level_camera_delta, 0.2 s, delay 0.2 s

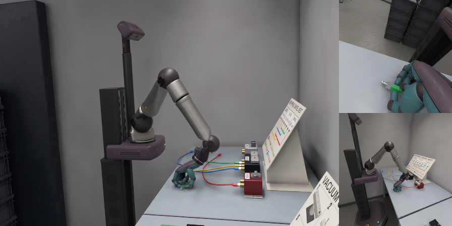R 34 514 1311, -11 95 -29, -92 1 40, 5, tips 18 32 107, 18 59 108, 7 43 74, -10 40 66, -21 39 60. Base. Camera 510, -1 13 99, 100 5 0

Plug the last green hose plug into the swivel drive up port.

R500501500500500500495t502521488i504481488m500500495r500500495l501500495 B500500500
